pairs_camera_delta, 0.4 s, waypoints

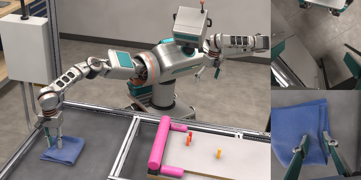R -385 259 1531, 1 87 50, -98 -9 17, 36. L 410 -50 1855, -10 80 59, 85 -24 47, 144. Camera 1831, 4 -86 -51

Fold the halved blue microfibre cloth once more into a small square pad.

R: position x=+14 y=+4 z=-2 grip=-20 | L: position x=+0 y=+0 z=-1 rotation rx=+0.2 ry=-0.1 rz=+0.0
